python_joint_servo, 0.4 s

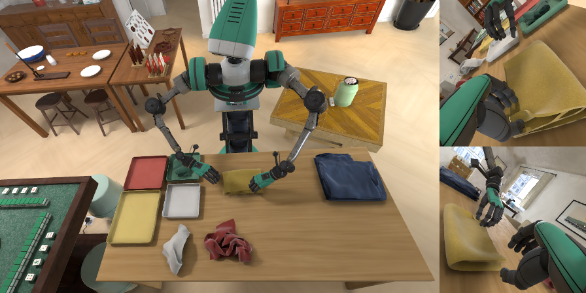R joints 43 64 -69 97 -17 25 73, 488 -144 85, 30 51 -81, 40 70 59, 37, tips 15 21 124, 21 72 125, 4 73 126, -13 73 122, -28 75 109. L joints 92 34 -126 75 -15 32 86, 519 84 35, 3 -17 -98, -17 97 -18, 30, tips 15 -24 124, 21 -69 125, 4 -70 125, -12 -70 122, -28 -72 109. Torso joints 289. Base. Camera 1064 -17 1108, -61 -8 -79, -1 100 -9
right.servo_j([0.753, 1.109, -1.196, 1.694, -0.300, 0.431, 1.273])
right.gripper.move(0.037)
right.move_thumb(0.015, 0.021, 0.124)
right.move_index(0.021, 0.072, 0.125)
right.move_middle(0.004, 0.073, 0.126)
right.move_ring(-0.013, 0.073, 0.122)
right.move_little(-0.028, 0.075, 0.109)
left.servo_j([1.609, 0.597, -2.208, 1.317, -0.262, 0.558, 1.509])
left.gripper.move(0.030)
left.move_thumb(0.015, -0.024, 0.124)
left.move_index(0.021, -0.069, 0.125)
left.move_middle(0.004, -0.070, 0.125)
left.move_ring(-0.012, -0.070, 0.122)
left.move_little(-0.028, -0.072, 0.109)
torso.move(0.289)
base.move(0.000, 0.000, 0.000)

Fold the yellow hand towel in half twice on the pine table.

right.move_index(0.021, 0.073, 0.125)
right.move_middle(0.004, 0.074, 0.126)
right.move_ring(-0.013, 0.073, 0.121)
right.move_little(-0.028, 0.074, 0.109)
left.servo_j([1.602, 0.608, -2.200, 1.316, -0.260, 0.563, 1.496])
left.gripper.move(0.015)
left.move_thumb(0.015, -0.032, 0.124)
left.move_index(0.021, -0.059, 0.126)
left.move_middle(0.004, -0.062, 0.125)
left.move_ring(-0.012, -0.059, 0.122)
left.move_little(-0.028, -0.062, 0.109)
